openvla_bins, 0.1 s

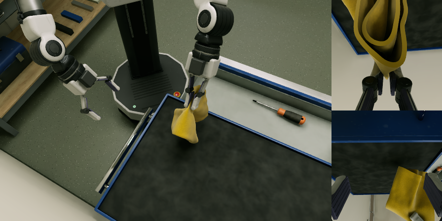R -172 -19 764, 56 59 58, 43 -80 41, 96. L 71 -21 699, -21 88 42, 85 38 -37, 7. Camera 1766, -5 -48 -88

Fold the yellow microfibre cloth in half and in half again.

128 128 128 128 128 128 255 128 128 128 128 128 128 14
